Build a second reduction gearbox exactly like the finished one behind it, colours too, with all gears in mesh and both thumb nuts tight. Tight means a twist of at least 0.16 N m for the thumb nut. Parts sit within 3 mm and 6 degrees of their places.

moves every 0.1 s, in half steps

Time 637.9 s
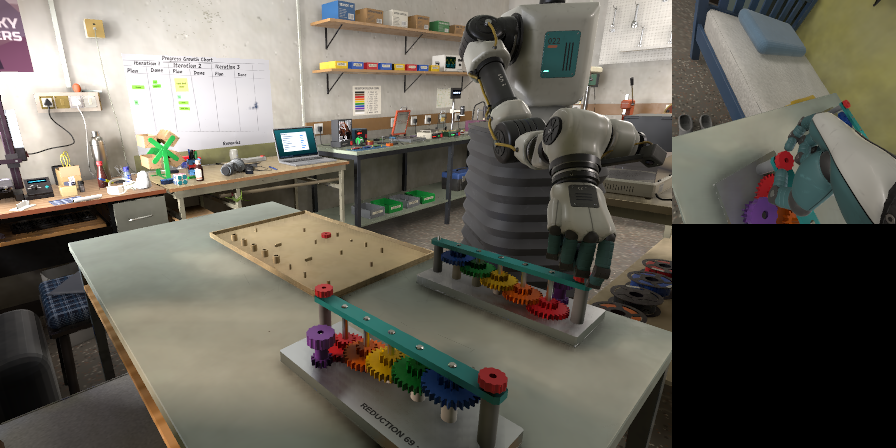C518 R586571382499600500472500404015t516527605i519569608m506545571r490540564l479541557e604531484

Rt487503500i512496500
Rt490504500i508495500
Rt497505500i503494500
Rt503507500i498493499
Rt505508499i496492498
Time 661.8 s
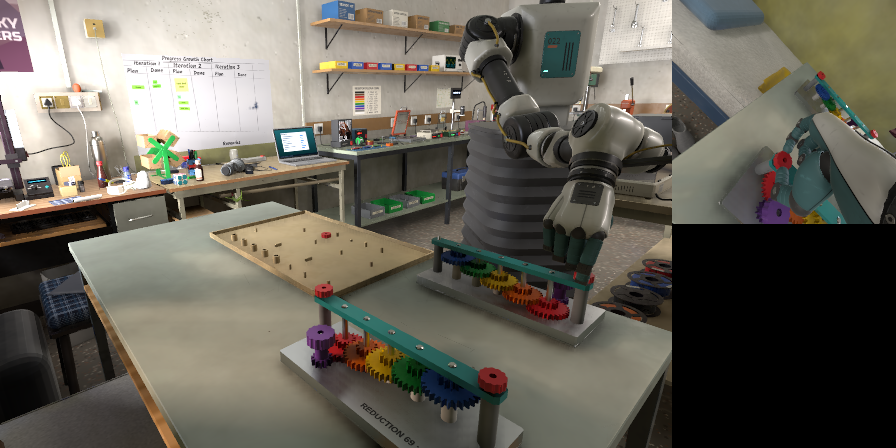C518 R586570383499600501439500421010t516530606i519564608m507545562r490543555l478542551e608528482

hold
hold
Rt506515493i502485493
Rt501504499i500496499
Rt500498500i500501500
Rt499496501i499504500
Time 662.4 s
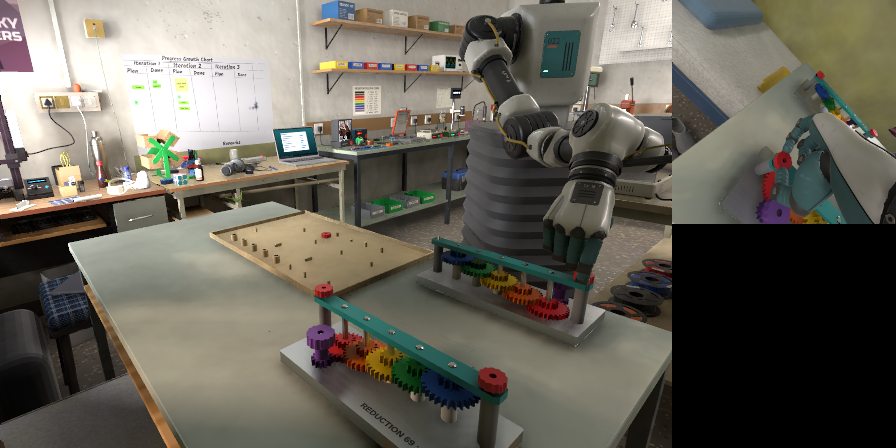C518 R586570383499600500438500422010t516529607i519565609m507545562r490543555l478542551e608528482

Rt499493500i499507500m500500501r500499501l500500501
Rt500488501i498512499m500499505r500498504l500499504
Rt500492500i498508499m500498507r500497505l500499503
Rt501496499m500498508r500499506l501498505
Ri499500500m500500506l500499503
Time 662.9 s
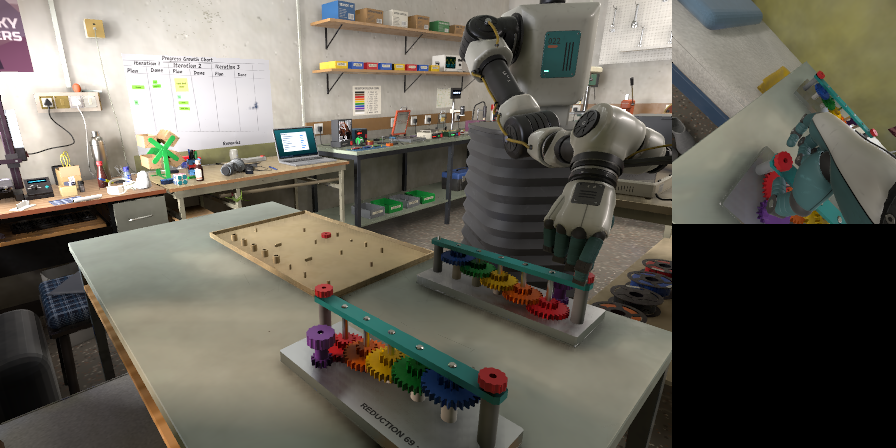C518 R586570383499600500438500422026t516518607i517576607m507543569r490540561l478540555e608528482

Rm500501505r500500502l500500503
Rr500500502l500500502
Rr500500502
Rr500500502l500500501
Rr500500502l500500501
Rl501499501
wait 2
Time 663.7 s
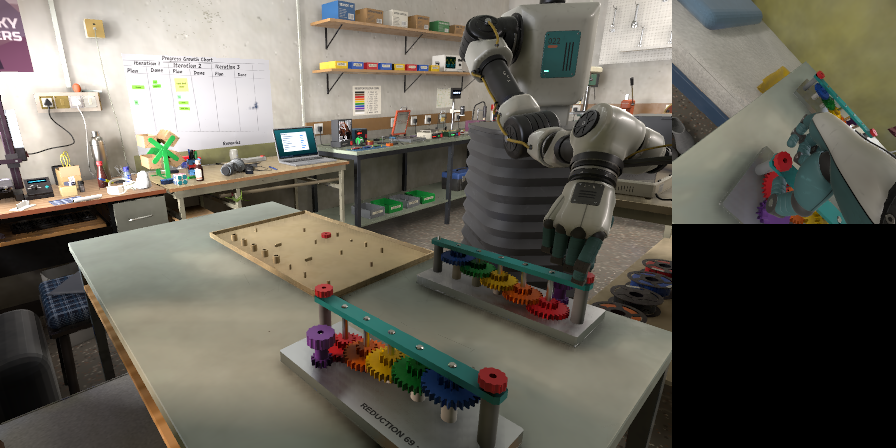C518 R586570383499600500438500422027t516518606i516576608m507544574r490540566l479539559e608528482

hold
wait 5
R502496504500486500500
R502498504500474500500
R501498502500466500500
R501498502500466500500
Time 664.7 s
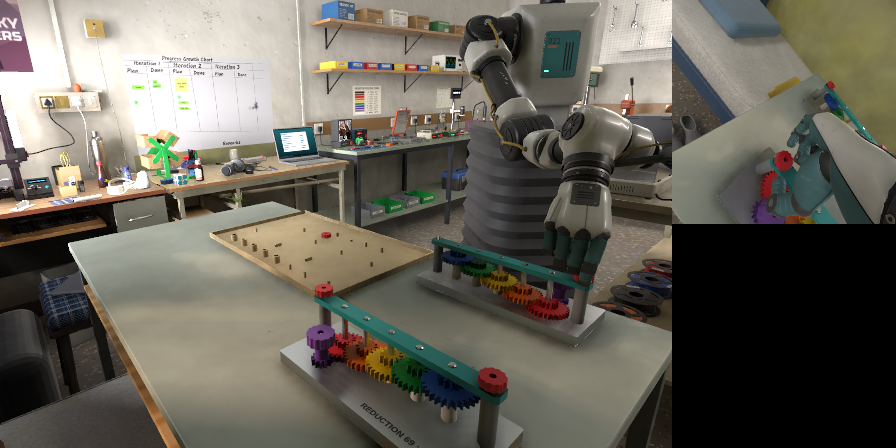C518 R586570383499600500453500412027t516518606i516576608m507544574r490540566l479539559e607530483

R501496502500464500500
R501496502500464500500
R503496501500466500500
R503496501500466500500
R503496501500466500500
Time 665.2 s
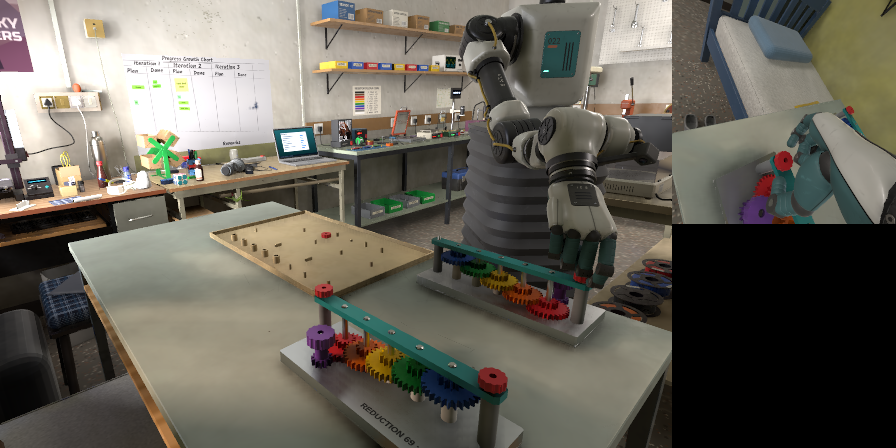C518 R586570383498600500482500402027t516518606i516576608m507544574r490540566l479539559e603532484

R500494500500466500500
R500494500500466500500
R500494500500468500500
R503496501500478500500
hold
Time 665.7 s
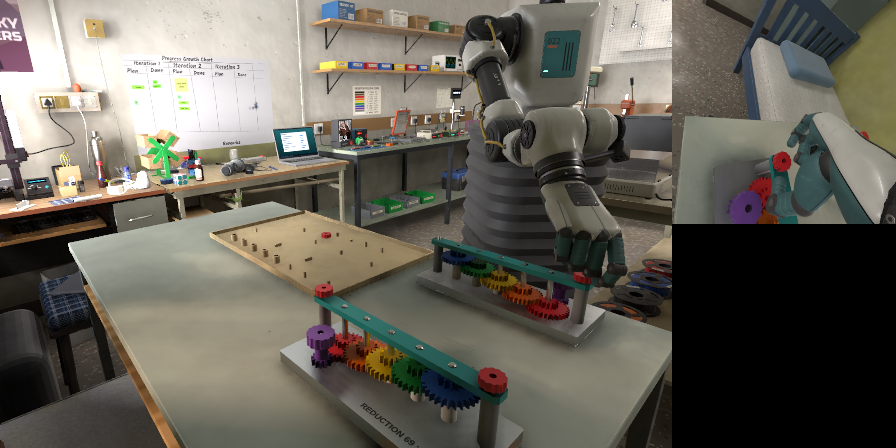C518 R585570382498600500507500400026t516518606i516576608m507544574r490540566l479539559e598531484

hold
hold
Rt501504500i501495500
hold
Ri500495500
Rt500502500i500495500
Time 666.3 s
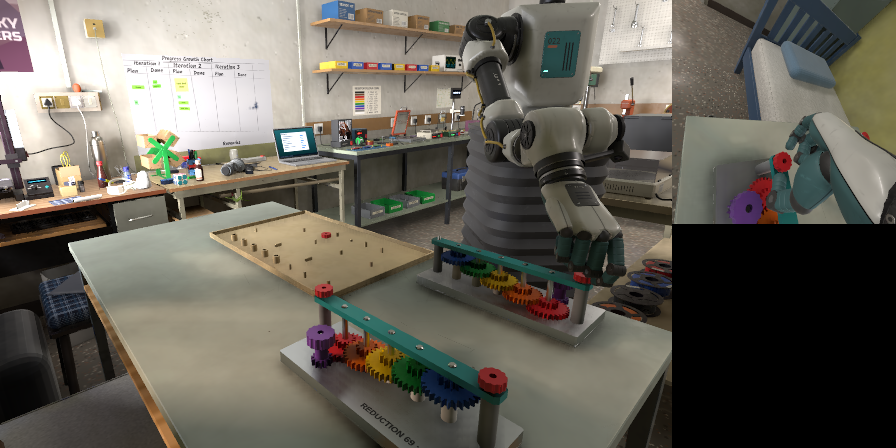C518 R585570382498600500507500400020t517522606i517570608m507544574r490540566l479539559e598531484

Ri501495500
Rt499497500i500495500
Ri500495500
Ri500495500
Rt500502500i500498499
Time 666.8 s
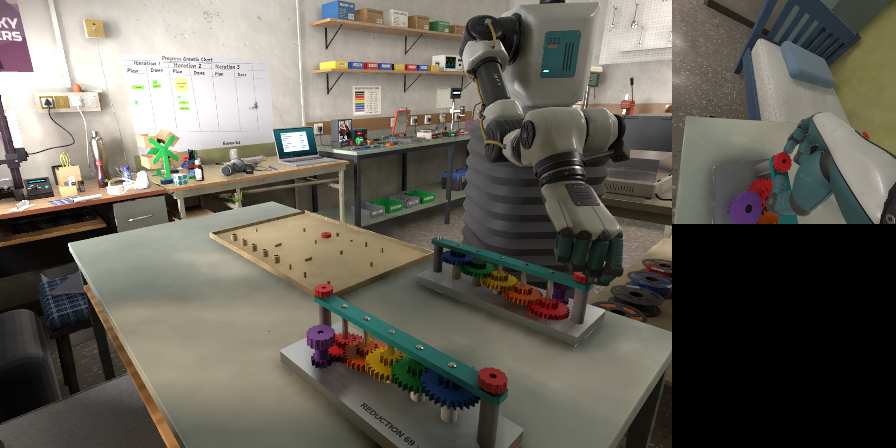C518 R585570382498600500507500400019t516520606i518564608m507544574r490540566l479539559e598531484

R502496504502500499500t501510498i502492496m500500498r500500498l500501499
Rt502518495i503486492m500500497r500500497l500500498
Rt502522492i504481488m500500497l500500497
Rt502517493i504481488m500500497r500500497l501500497
R503498503t502520492i504478487m500500497r500500497
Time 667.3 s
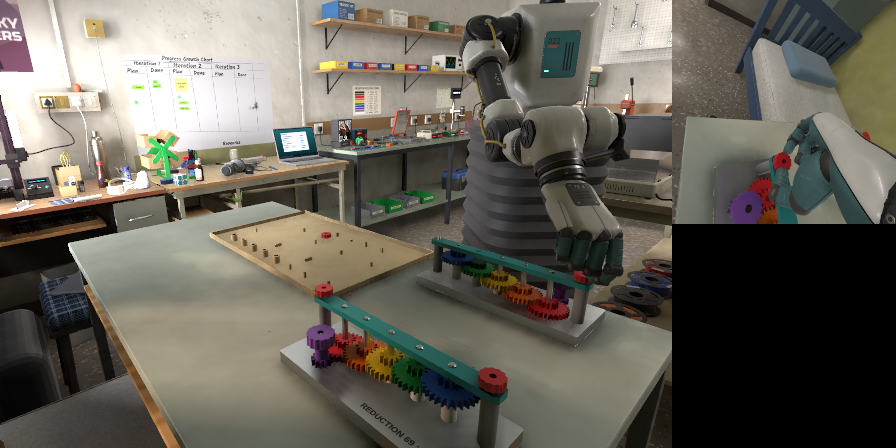C518 R586569382499600501507501400010t517528605i518564608m507544570r490540562l479539556e598531483

Rt503520491i505477486m500500497r500500497l501501498
Rm500500497r500500497l500500498
R501500502m500500497l500500498
Rm500500497r500501497l500500498
R501500502
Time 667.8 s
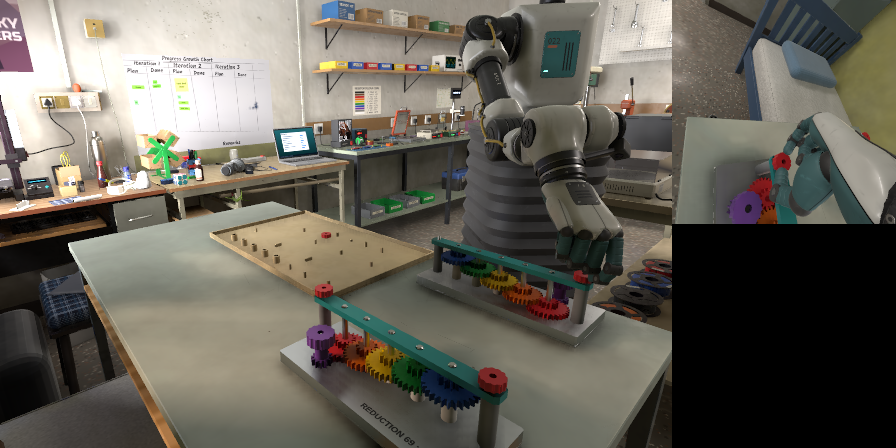C518 R586569382499600501507501400010t517529606i518563609m507544565r491541558l479540553e598530483

Rm500500497l500501499
R501498502
Rm500501498r499501499l500501499
hold
hold
Rr500501499l500501499
hold
R503496501
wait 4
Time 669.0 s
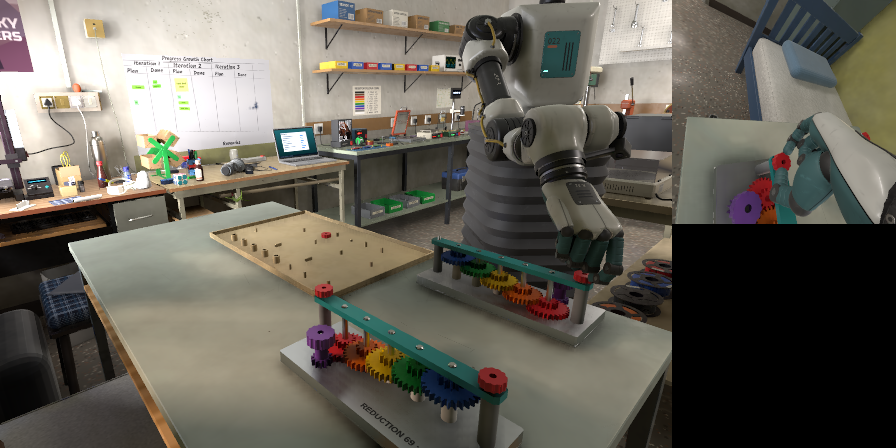C518 R586569382499600501507501400010t517529607i517563609m507545563r490542556l478542551e598530483

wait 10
R501498502498502501500
R501498502498506501500
R501498502500508500500
R501498502500508500500
R501498502500508500500
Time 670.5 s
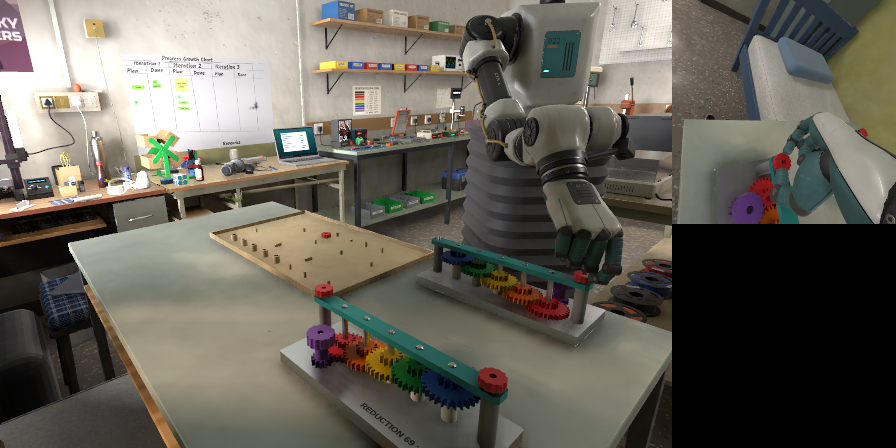C518 R586569382499600501502501400010t516529607i517563609m507545563r490542556l478542551e598530483

R501498502498508501500
R501498502498510501500
R501498502498510501500
R501498502500510500500
R501498502500508500500
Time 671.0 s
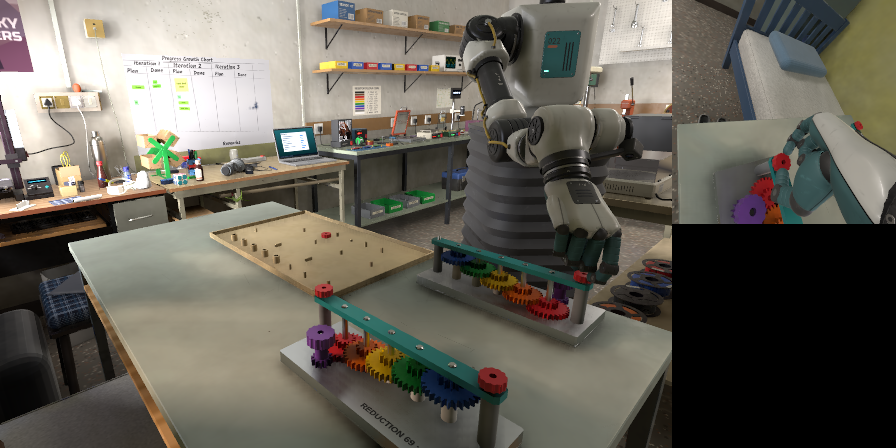C518 R586569382499600501495501400010t515529607i518563609m507545563r490542556l478542551e600531484

R501498502500508500500
R502498504500508500500
R503498503500510500500
R501498502499510503500
R502498504498508501500
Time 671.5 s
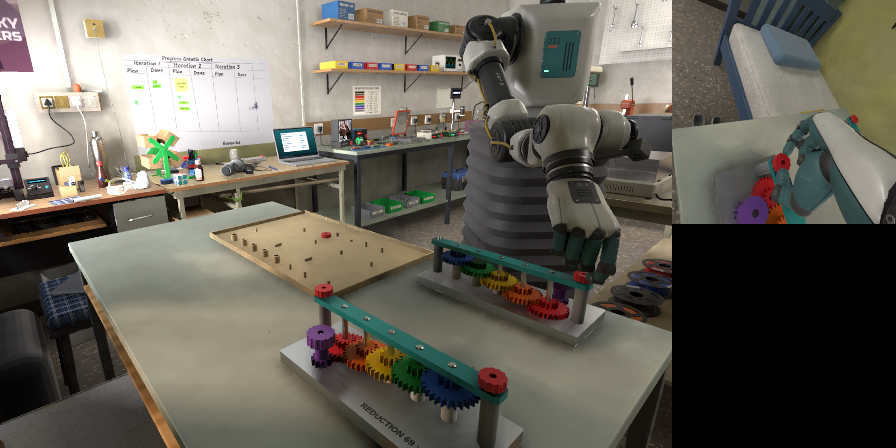C518 R586569382498600501488500401010t514529607i518563609m507545563r490542556l478542551e601531484

R502498504500508500500
R501498502500510500500
R502498504500510500500t506520488r500501500
R502498504498508501500
R502498504500506500500
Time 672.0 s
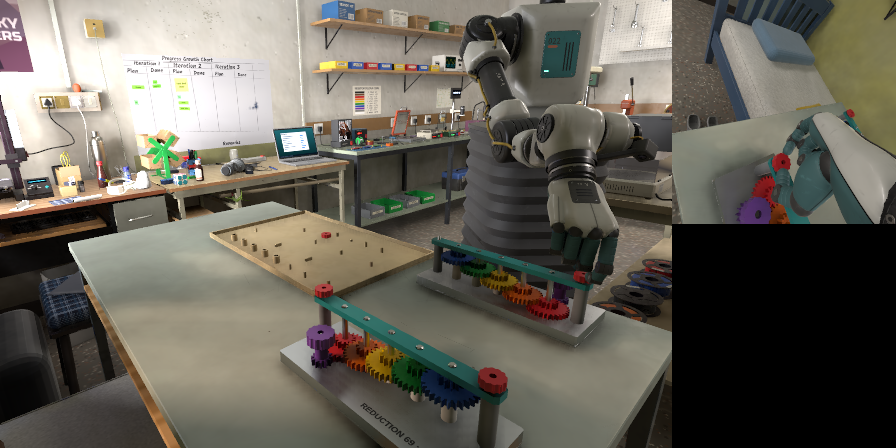C518 R586569382499600500481500402010t514529607i518563609m507545563r490543556l478542551e602531484

hold
R503498501500504500500
hold
R503498503500504500500
R503498501500504500500
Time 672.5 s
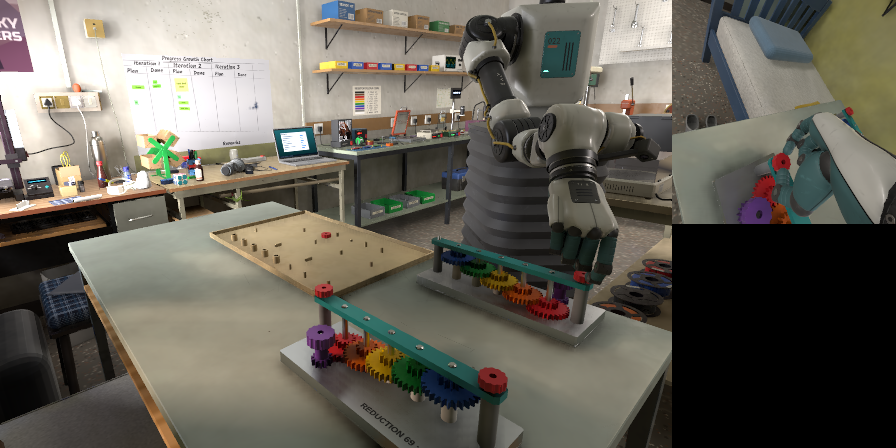C518 R586569382499600501479501402010t515529607i518563609m507545563r490543556l478542551e602531484

R501498502500506500500
hold
R501498502499504503500
R502498504499504503500
hold
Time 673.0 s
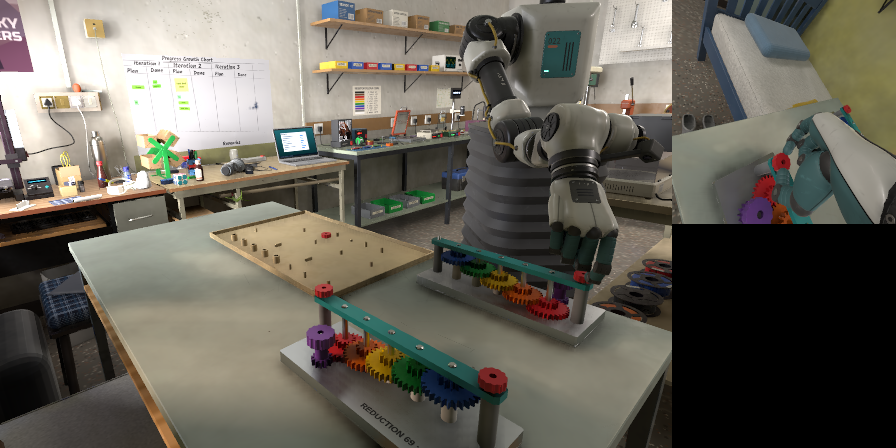C518 R586569382498600501477500403010t515529607i518563609m507545563r490543556l478542551e603531484

R503498501500504500500
hold
R503498501500504500500
R501498502500504500500t507520487i505478485
R502498504500506500500
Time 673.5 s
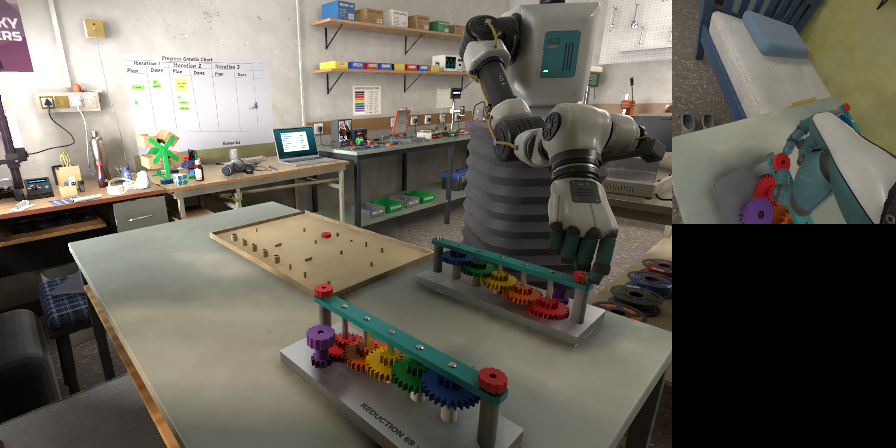C518 R586569382499600501475501403010t515529607i518563609m507545563r490543556l478542551e603531483

hold
R503498501498506501500
R503498501498508501500
R503498503500508500500
R503498501500508500500
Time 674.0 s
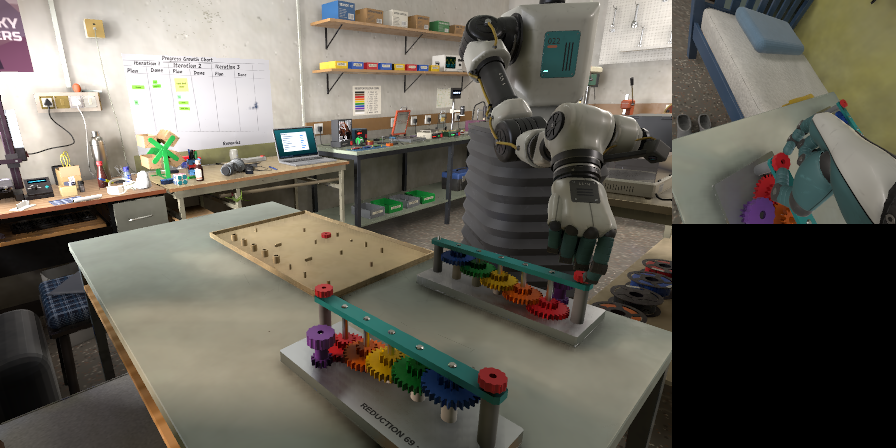C518 R585569382498600501470501405010t516529607i518563609m507545563r490543556l478542551e604531484

hold
hold
Rt506517492i504483490
Rt502506497i501493497
Rt500499500i500501500
Rt500496501i500503500
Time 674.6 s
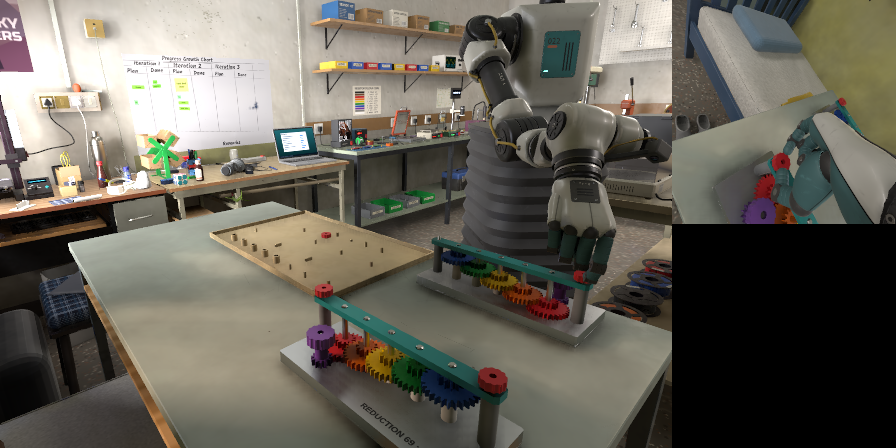C518 R586569382499600501468500405010t515529607i518563609m507545563r490543556l478542551e604531483

Rt500494500i500506500
Rt499487501i498515499m500499505r500498504l500498504
Rt500491500i498512498m500499506r500499503l500499503
Rt501496499i499506499m500500506r500498507l501498506
Rm500500506r500499504l500499503
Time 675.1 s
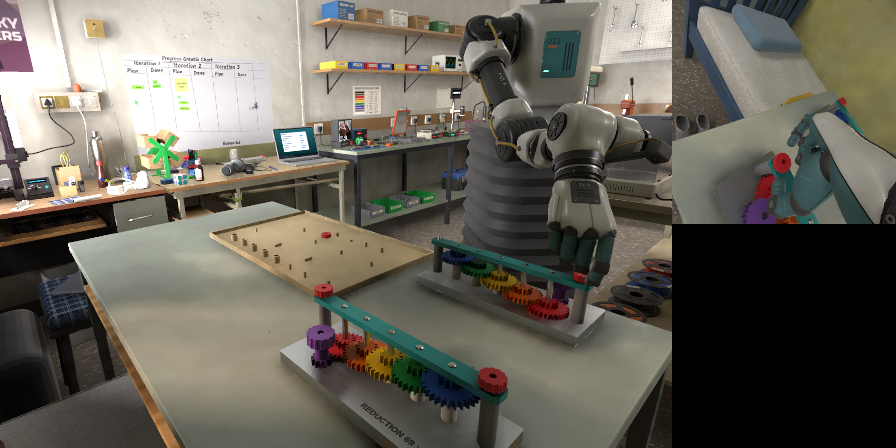C518 R586569382499600501468500405028t516518607i516577608m507544569r490541561l479540555e604531484

Ri500498500m500500505r500500504l500500502
Rm500499504r500500502l500500502
Rr500500502
Rr500500502
Rr500500502l500500502
Rr500499501
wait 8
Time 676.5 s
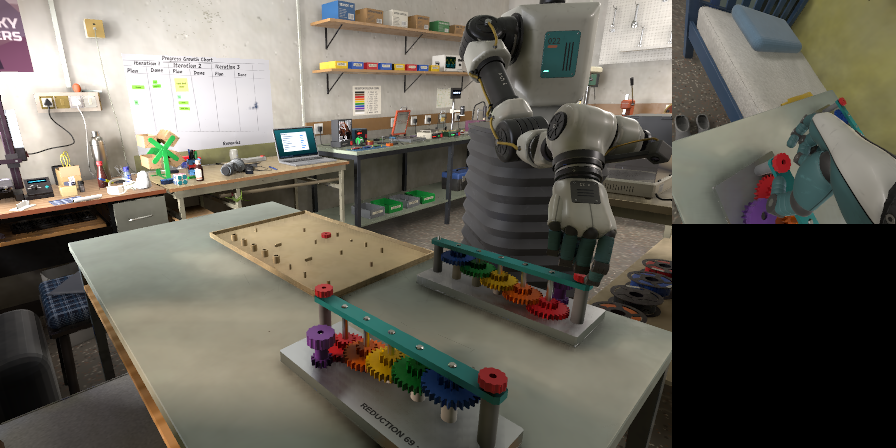C518 R586569382499600501468500405026t516519607i516575608m507543574r490540566l478539560e604531484

R502498504500486500500
R503498503500472500500
R501496502500466500500
R503496501500466500500
R503496501500466500500
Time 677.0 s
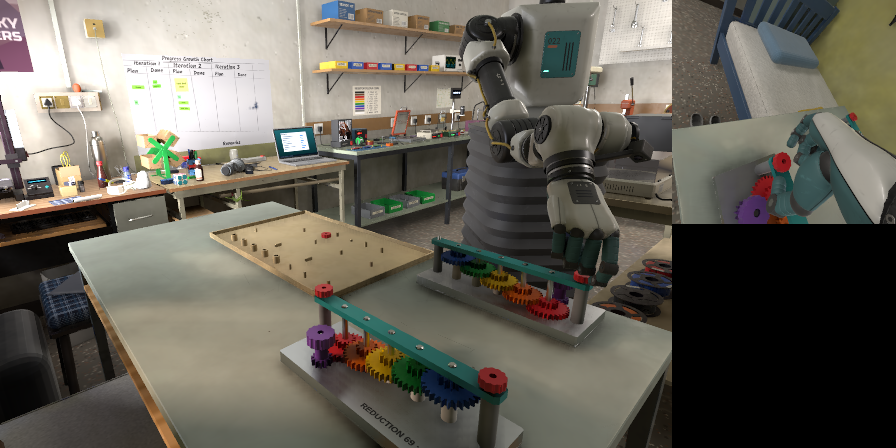C518 R586569382498600501489501401026t516519607i516575608m507543574r490540566l478539560e601531484

R503496501500464500500
R503496501500464500500
R501496502500466500500
R502496504501466497500
R501496502501466497500
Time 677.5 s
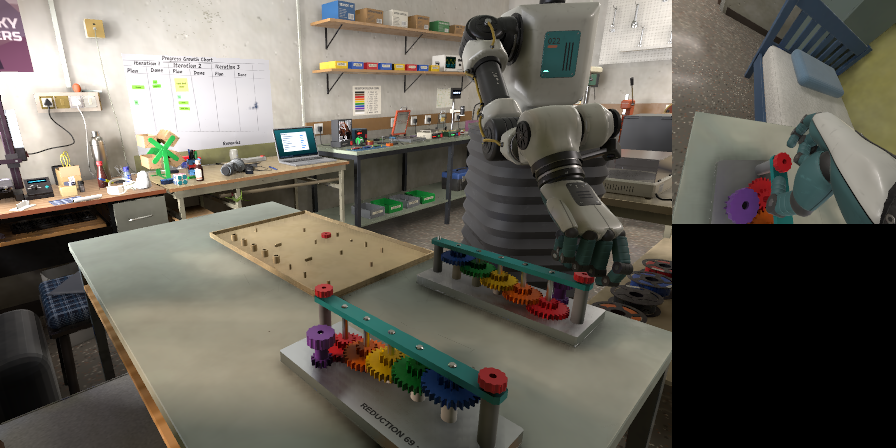C518 R586569382498600501520501402026t516519607i516575608m507543574r490540566l478539560e596530482

R500496500500466500500
R503496501500468500500
R503494501500480500500
R503496501500492500500
hold
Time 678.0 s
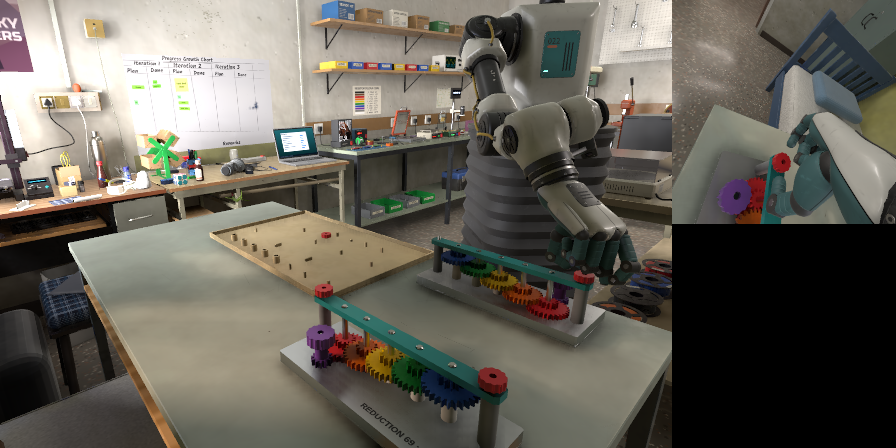C518 R586569382498600501541501409026t516518607i516575608m507543574r490540566l478539560e592527480

hold
hold
Rt501505500i501495500
hold
Ri501495500
Ri500495500
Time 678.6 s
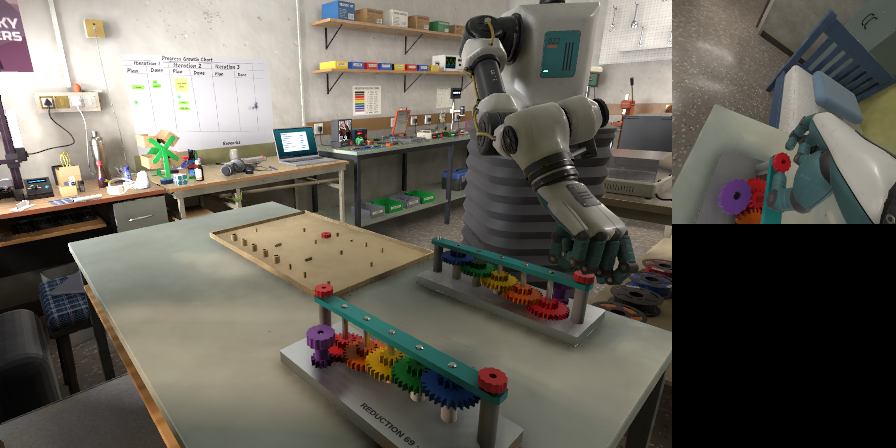C518 R586569382498600501541501409018t517523607i517570608m507543574r490540566l478539560e592527480

Ri500495500
Rt500502500i500495500
Rt500503500i501495500
Rt500504500i500495500
Rt501504500i501495500
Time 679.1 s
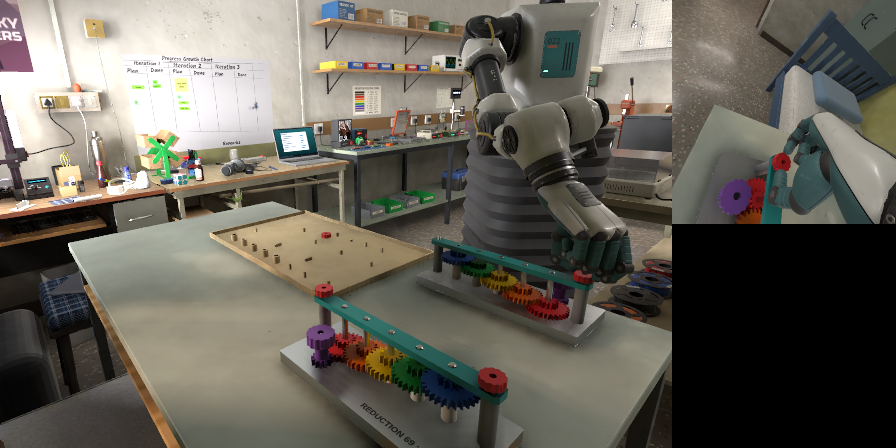C518 R586569382498600501541501409011t517527607i518563608m507543574r490540566l478539560e592527480

Rt501504500i500500499
R502496504t500500499i500499499
Rt500503498i501495498m500500499r500500499l501500499
Rl501500498
Ri501494498m500500498r500501498
Rt500504498m500500498r500501498l500500498
Ri501493497m500500498r500501498
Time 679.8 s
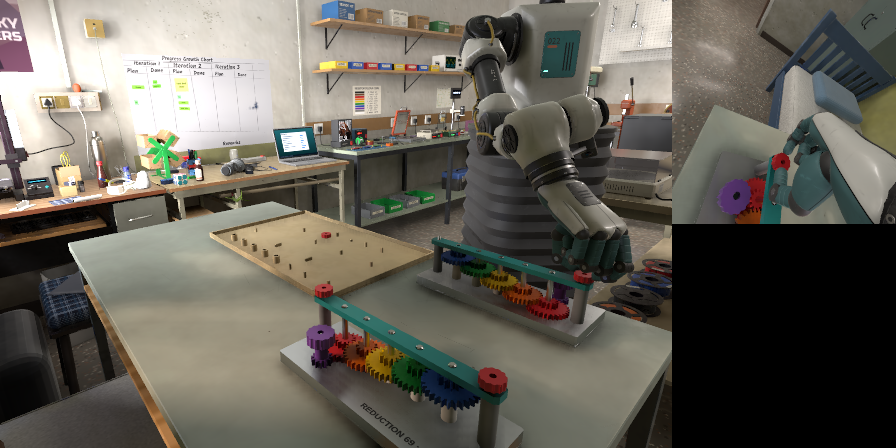C518 R586569382498600501541501409010t517529607i518563608m507543571r490541563l479540557e592527480

Rt500505498i501492497m500500497r500500497l500500498
Rt500505497i501492496l500501498
Rt501506497i502491496m500500497r500501498
Rm500501498
Rt501507496i502490495l500500499
Rt501508496i502489495
hold
Rt501509495i502488494
Rt500510495
Ri502487493r499500499
R503496501
Rt501512494i502486492
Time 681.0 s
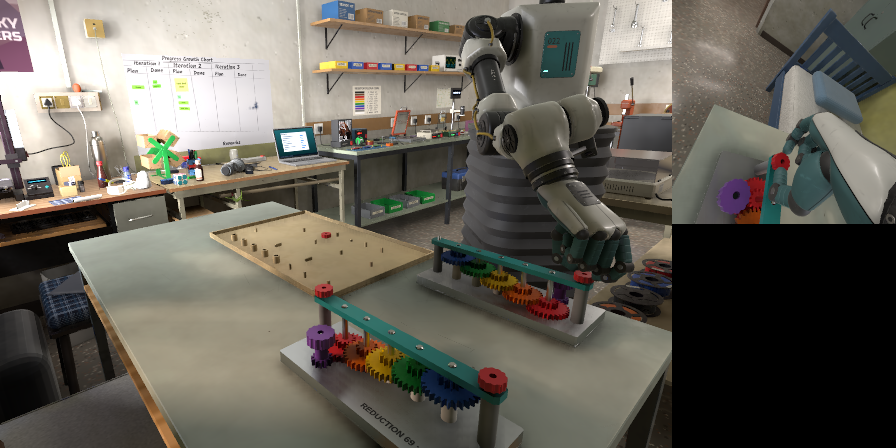C518 R585569382498600501541501409010t518529607i518563608m507544567r490542560l478540554e592527480

hold
Rt501513494i502485492m500500499r500500499l500500499
Rt501514493i503484491
hold
Rt502515492i504483490m500500499
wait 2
Rt502517491i504482489m500500499r500501499l501501499
hold
Rt502518490i504481488r500501499
hold
Rt502519490i504480488m500500499r500500499
Rl500500499
Rt501515493i503483491m500501498r500501498l500501498
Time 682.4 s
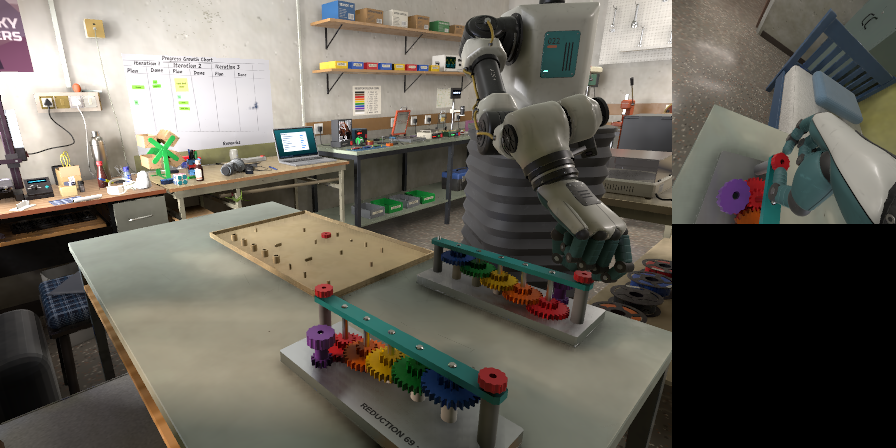C518 R585569382498600501541501409010t518529607i519563609m507544564r490542557l479541552e592527480

R503498503500504500500t500510495i501488494m500501498r500501498
R503498503500506500500t500511494i500487493r500501498
R504498505500508500500t499514492i498486491
R501498502500508500500t502516492i502483490
R500498500500508500500t504518490i504481488
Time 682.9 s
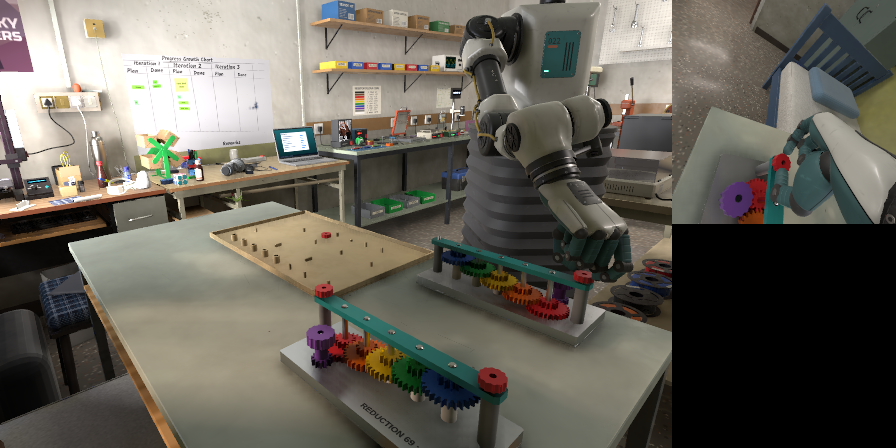C518 R586569382499600501536501407010t516529607i518563609m507545562r490543555l478542550e593527480

R500498500500508500500t504520488i504479486
R501498502500508500500t505522487i505478485
R501498502
R501498502498504501500
hold
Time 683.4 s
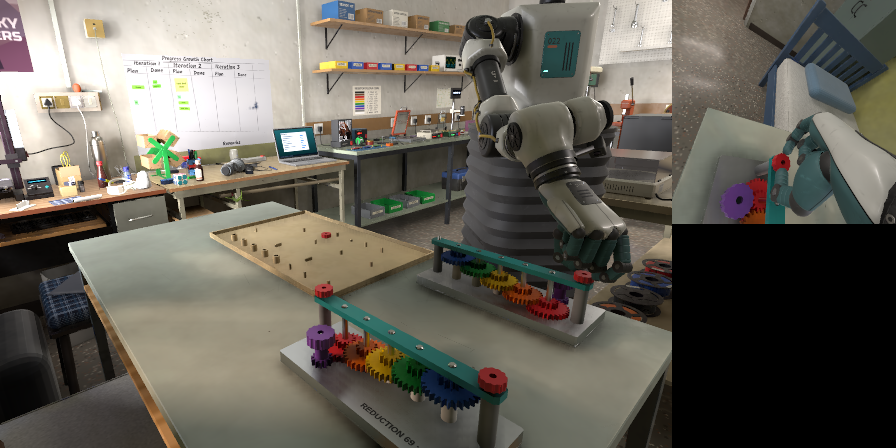C518 R586569382499600500532501405010t516529607i518563609m507545562r490543555l478542550e593528481

R501498502500504500500
R501498502500504500500
R501498502500504500500
R501498502500504500500
R501498502500504500500
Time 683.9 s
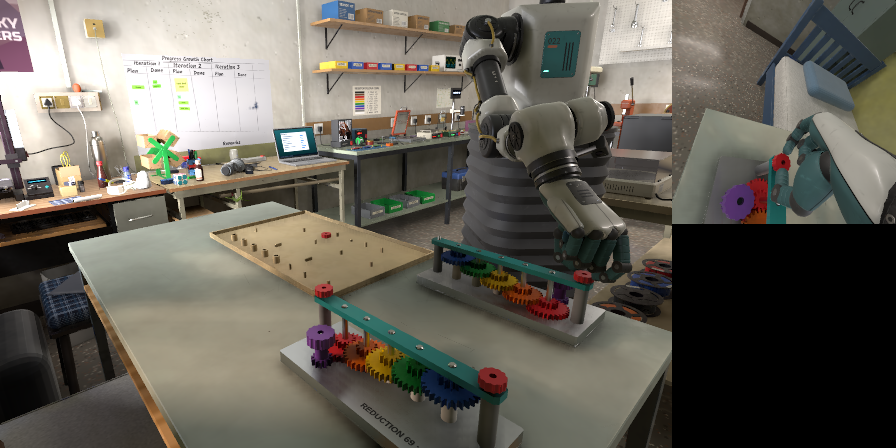C518 R586569382499600501530501404010t515529607i518563609m507545562r490543555l478542550e594528481

R501498502500504500500
R501498502498504501500
R501498502498504501500
R501498502500504500500
R500498500500504500500
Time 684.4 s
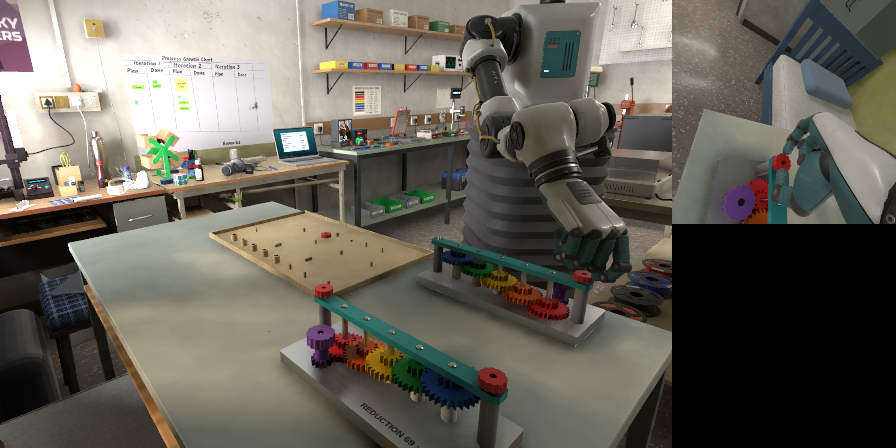C518 R586569382499600501527501404010t515529607i518563609m507545562r490543555l478542550e594529481

R498498501500504500500
R501498502500504500500
R501498502500504500500
R501498502500504500500
R501498502498506501500t507522486
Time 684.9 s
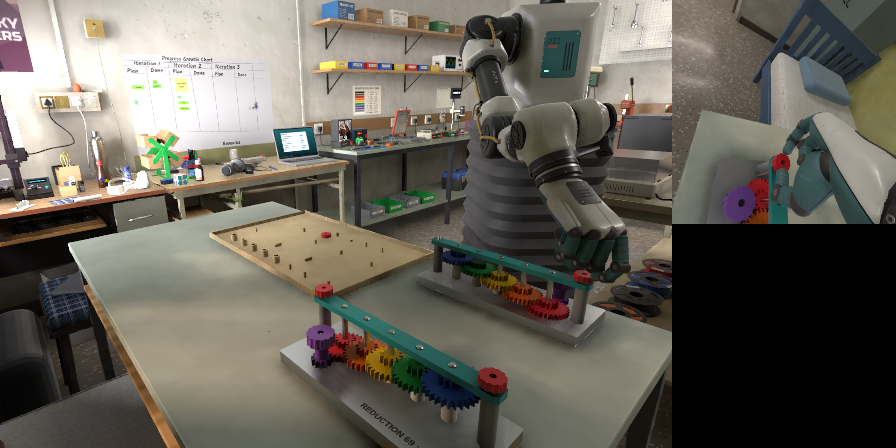C518 R586569382499600501525501403010t515529608i518563609m507545562r490543555l478542550e594529481

R501498502498508501500
R501498502500510500500
R503498501500510500500
R503498503500510500500
R503498503500508500500
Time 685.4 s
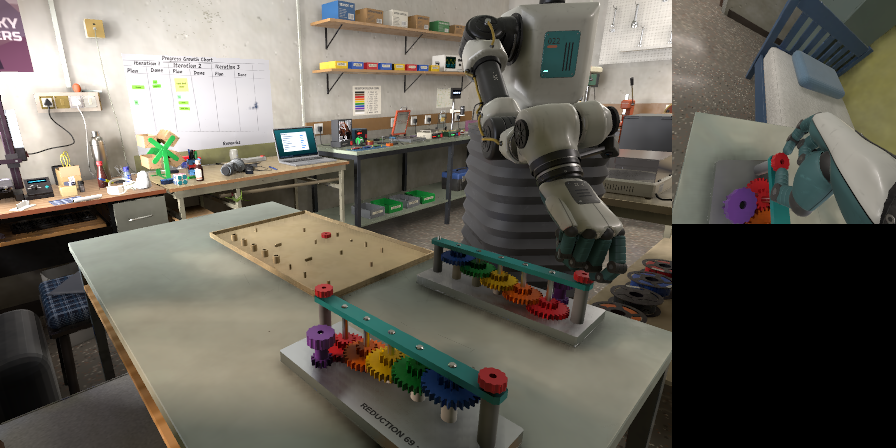C518 R585569382499600501517501402010t516529607i518563608m507545562r490543555l478542550e596530482

R503498503500508500500
R503498503500510500500
R503498503500510500500
R503496501500496500500
hold
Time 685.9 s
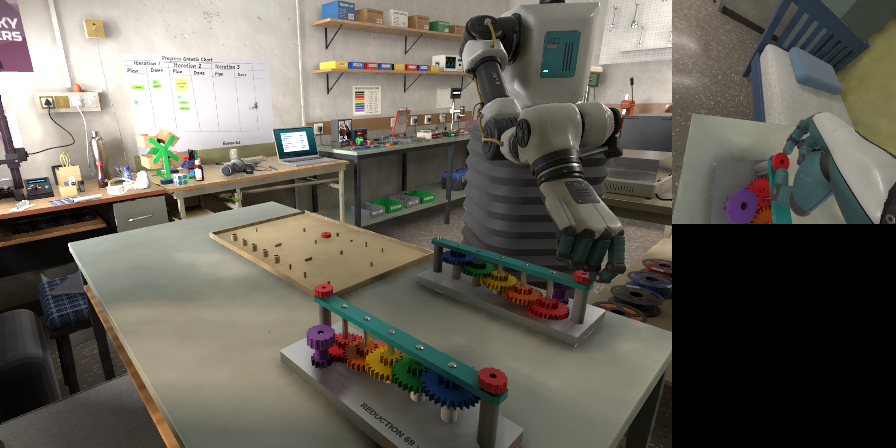C518 R585569382499600501516501401010t516529608i518563609m507545562r490543555l478542550e596530482

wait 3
Rt504513494i502487494
Rt500501500i500498500
Rt500498500i500502500
Rt500495501i500504500
Rt500491499i499511499m500499502r500499502l500499501
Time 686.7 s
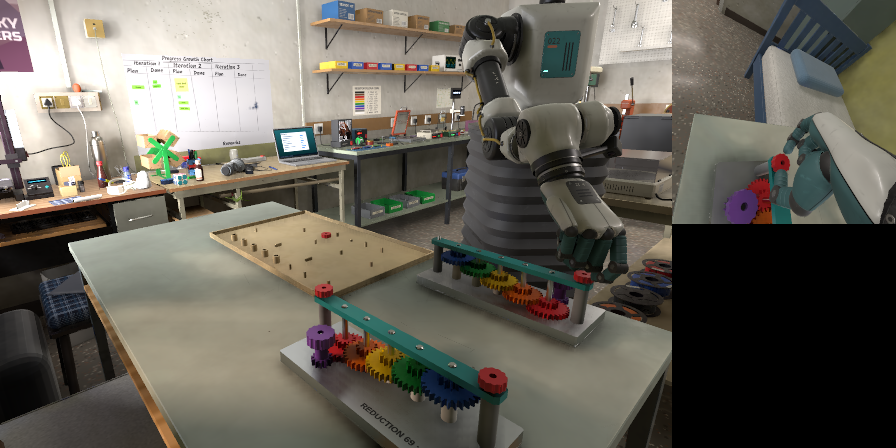C518 R586569382499600501516501401015t516526608i518566609m507545562r490543555l478542550e596530482

Rt500490499i499512499m500499507r500498504l500499503
Rt500494499i499508499m500499508r500496505l501498506
Rt500498499m500499507r500498506l500499504
Rm499500505l501497504
Rl500498503
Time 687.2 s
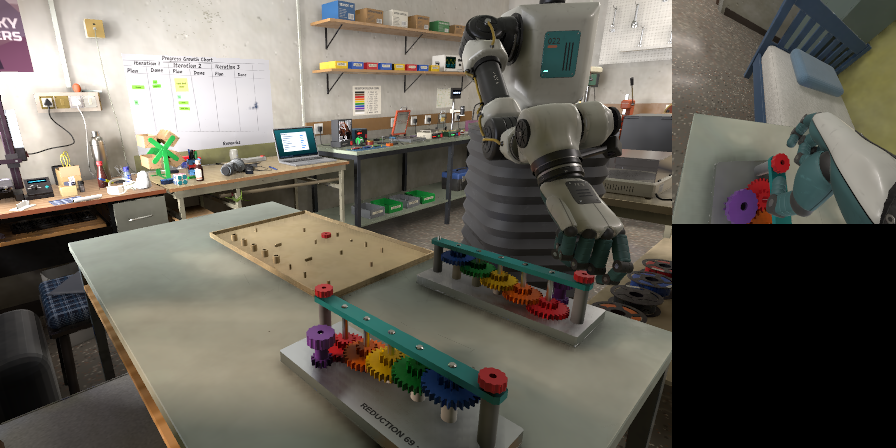C518 R586569382499600501516501401026t516518606i517575608m506544572r490540563l479539557e596530482

Rm500500502r500500502
Rr500500502
Rm500500501r500500502l500501501
Rr500500502
Rl500501501
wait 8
R502496504500494500500
R501496502500490500500
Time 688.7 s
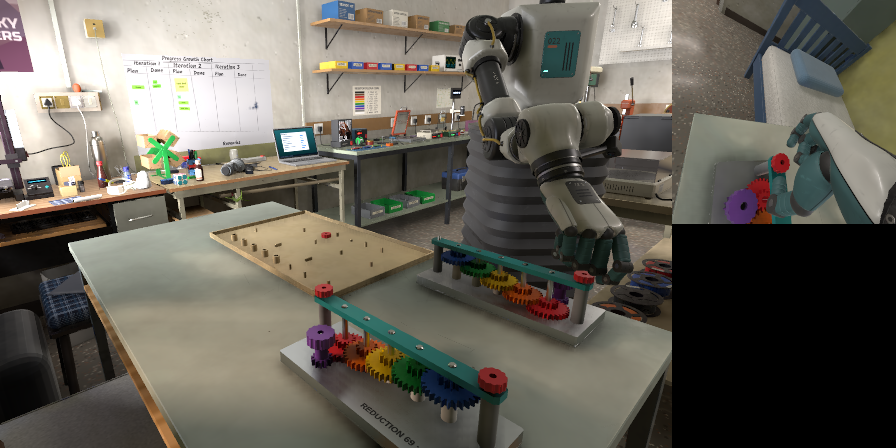C518 R586569382499600501517501402026t516518606i517575608m506544574r490540566l478539559e596530482

R500496500500486500500
R503498501500486500500
R503496503500486500500
R503496503500486500500
R502496504500486500500
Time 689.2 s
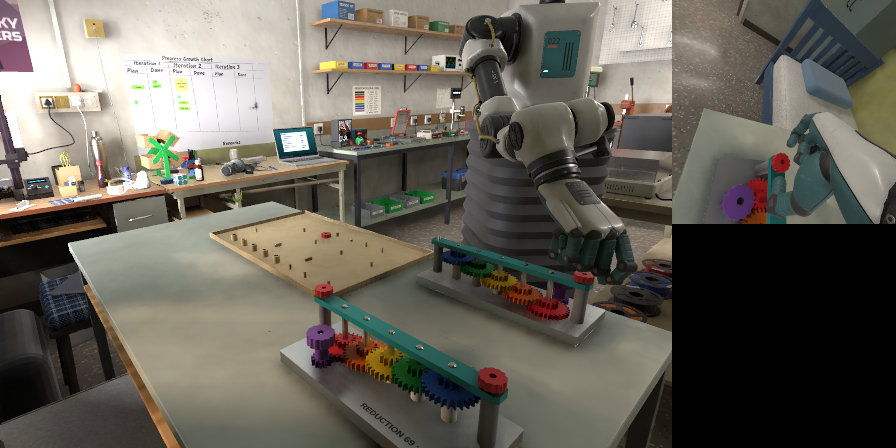C518 R586569382499600501529501404026t516518606i517575608m506544574r490540566l478539559e594528481

R502496504500486500500
R502496504500486500500
R503496501500486500500
R501496502500486500500
R503496501500486500500
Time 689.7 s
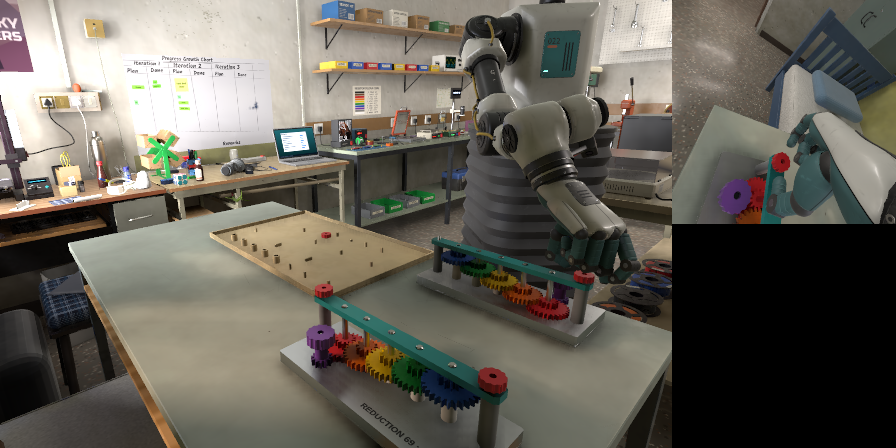C518 R585569382499600501541501409026t516518606i517575608m506544574r490540566l478539559e592527480

hold
hold
R502494504
hold
hold
